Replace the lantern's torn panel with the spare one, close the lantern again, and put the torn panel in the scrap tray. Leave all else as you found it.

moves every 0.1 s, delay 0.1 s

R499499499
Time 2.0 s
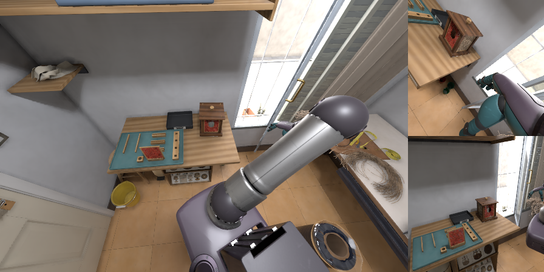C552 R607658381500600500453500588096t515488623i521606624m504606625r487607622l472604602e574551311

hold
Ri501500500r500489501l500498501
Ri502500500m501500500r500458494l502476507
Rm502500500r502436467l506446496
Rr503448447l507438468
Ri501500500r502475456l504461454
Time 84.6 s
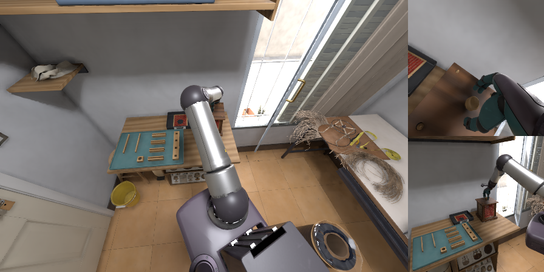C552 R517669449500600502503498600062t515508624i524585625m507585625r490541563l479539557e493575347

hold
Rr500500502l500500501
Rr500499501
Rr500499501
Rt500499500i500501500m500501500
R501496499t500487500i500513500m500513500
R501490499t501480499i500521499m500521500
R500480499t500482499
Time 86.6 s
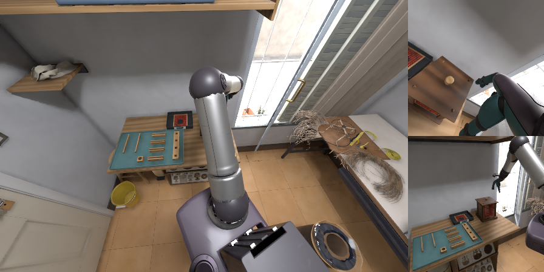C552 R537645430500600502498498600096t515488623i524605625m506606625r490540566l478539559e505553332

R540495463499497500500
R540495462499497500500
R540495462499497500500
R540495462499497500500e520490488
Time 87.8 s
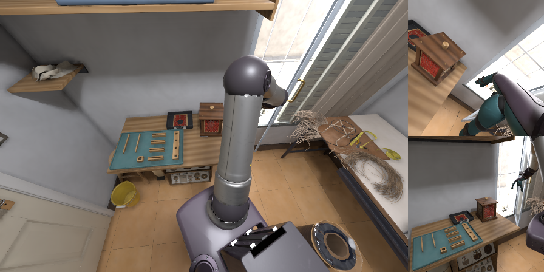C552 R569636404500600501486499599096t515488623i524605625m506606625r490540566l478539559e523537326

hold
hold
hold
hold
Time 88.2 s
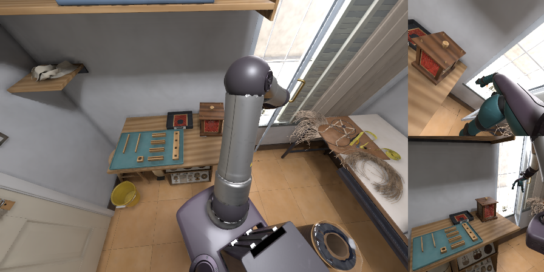C552 R570636403500600500486500599096t515488623i524605625m506606625r490540566l478539559e523537326

hold
hold
hold
hold
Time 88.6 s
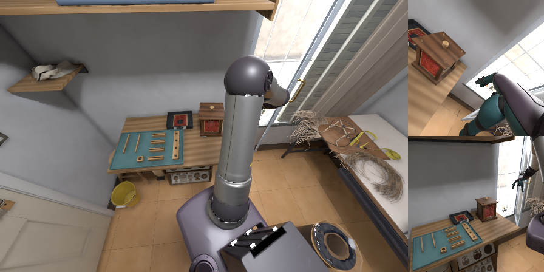C552 R570636403500600500486500599096t515488623i524605625m506606625r490540566l478539559e523537326

done
